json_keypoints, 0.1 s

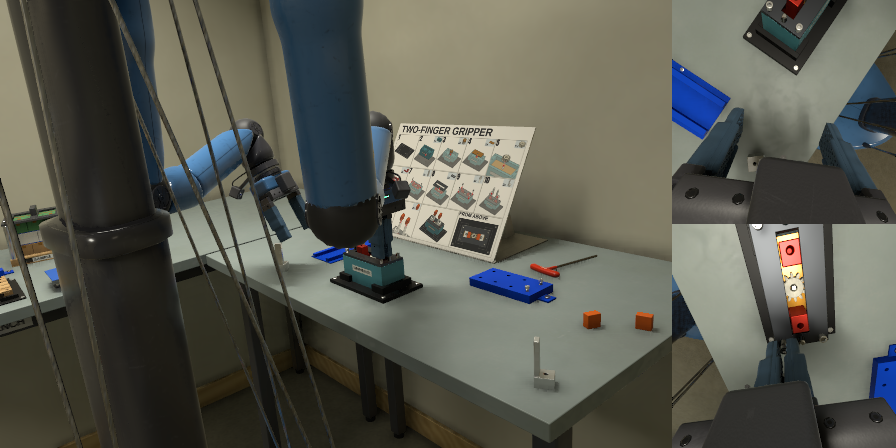R 371 -31 891, 0 0 -100, 99 -17 0, 7. L 360 195 909, 11 -43 -90, -97 -24 0, 80. Base. Camera -410 -699 1238, 68 68 -27, 68 -72 -10
{"right": {"points": [370.4, -30.6, 1011.1, 357.0, -28.3, 891.1, 384.0, -33.0, 891.1]}, "left": {"points": [347.6, 246.4, 1016.8, 311.6, 183.0, 909.0, 408.9, 207.5, 908.9]}, "base": [0.0, 0.0, 0.000]}

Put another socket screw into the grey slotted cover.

{"right": {"points": [369.5, -30.6, 1008.9, 359.6, -28.9, 888.9, 379.7, -32.4, 888.9]}, "base": [0.0, 0.0, 0.001]}
